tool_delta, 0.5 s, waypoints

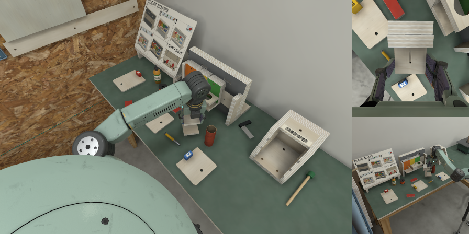R 48 657 501, -3 98 20, 99 0 13, 69. Base. Camera 784, -2 79 62, 100 3 0

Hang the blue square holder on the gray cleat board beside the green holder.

R524529398492499550487 B500500500
